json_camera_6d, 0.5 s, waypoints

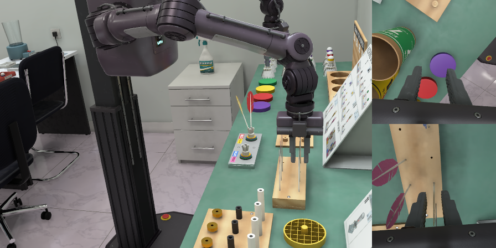R 296 87 1054, 10 93 37, 96 1 -29, 21. L 331 -235 1539, 11 92 38, -97 18 -15, 36. Camera 618, -11 -92 -38
{"right": {"position": [0.296, 0.087, 1.054], "rotation": [0.272, -0.379, 0.884, 0.957, 0.011, -0.290], "gripper": 0.021}, "left": {"position": [0.331, -0.235, 1.539], "rotation": [0.208, 0.355, -0.912, -0.972, 0.179, -0.152], "gripper": 0.036}}

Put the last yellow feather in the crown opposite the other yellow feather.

{"right": {"position": [0.295, 0.085, 1.054], "rotation": [0.272, -0.379, 0.884, 0.957, 0.011, -0.289], "gripper": 0.000}, "left": {"position": [0.331, -0.235, 1.539], "rotation": [0.208, 0.355, -0.912, -0.972, 0.179, -0.152], "gripper": 0.036}}
